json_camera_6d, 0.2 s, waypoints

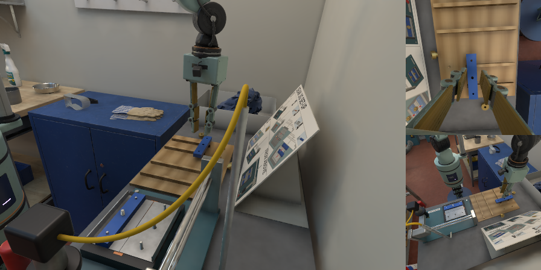R -5 -29 819, -6 90 43, -89 -25 39, 35. Camera 439, 5 -90 -44
{"arm": {"position": [-0.005, -0.029, 0.819], "rotation": [-0.453, 0.355, -0.818, -0.889, -0.246, 0.386], "gripper": 0.035}}

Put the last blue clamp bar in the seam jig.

{"arm": {"position": [0.007, -0.020, 0.852], "rotation": [-0.279, 0.406, -0.870, -0.959, -0.167, 0.229], "gripper": 0.035}}
